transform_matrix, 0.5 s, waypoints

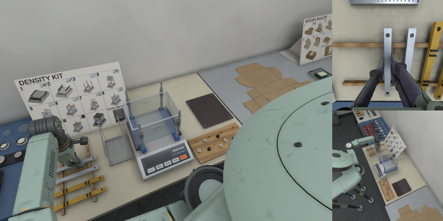R 667 261 852, 0 0 -100, -97 24 0, 14. Base. Camera 207 156 1542, 51 -40 -76, -60 -80 1
matrix: -0.242 -0.970 0.000 0.667 -0.970 0.242 -0.001 0.261 0.001 0.000 -1.000 0.852; gripper: 0.014
base: 0.000 0.000 0.000

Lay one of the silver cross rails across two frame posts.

matrix: -0.242 -0.970 0.000 0.668 -0.970 0.242 -0.001 0.225 0.001 -0.001 -1.000 1.029; gripper: 0.000
